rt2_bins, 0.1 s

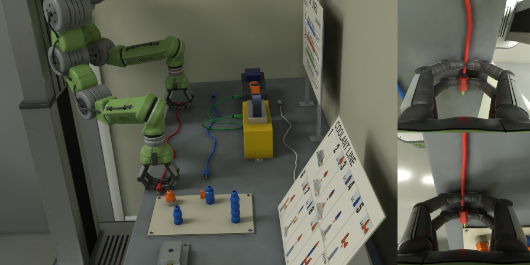R 347 -454 847, 0 0 -100, 100 0 0, 0, tips 18 -9 130, 18 7 130, -18 12 129, -18 -13 129. L 351 136 847, 0 0 -100, -100 0 0, 0, tips 19 10 130, 18 -6 130, -18 -13 129, -18 13 129. Base. Camera 593 -1754 1649, -8 90 -43, 100 6 -8

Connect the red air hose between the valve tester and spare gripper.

0 129 128 128 128 128 128 254 128 128 128 128 128 128 128 128 128 128 128 128 128 128 128 128 128 128 255 128 128 128 128 128 128 128 128 128 128 128 128 128 128 128
